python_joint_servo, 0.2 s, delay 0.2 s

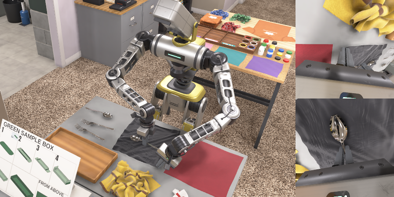R joints 68 6 -87 77 -111 86 -22, 437 31 837, 0 0 -100, -100 -5 0, 6. L joints 63 35 -72 66 92 -72 23, 536 169 841, -1 -42 -91, -1 -91 42, 2. Torso joints 432. Base. Camera 1433 566 1952, -71 -38 -59, -50 86 5
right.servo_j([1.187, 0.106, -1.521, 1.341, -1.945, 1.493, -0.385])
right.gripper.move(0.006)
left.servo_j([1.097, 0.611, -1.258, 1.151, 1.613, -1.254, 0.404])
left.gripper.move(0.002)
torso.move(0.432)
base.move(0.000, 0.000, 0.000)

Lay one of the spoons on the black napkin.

right.servo_j([1.187, 0.104, -1.522, 1.339, -1.945, 1.492, -0.385])
right.gripper.move(0.022)
left.gripper.move(0.000)
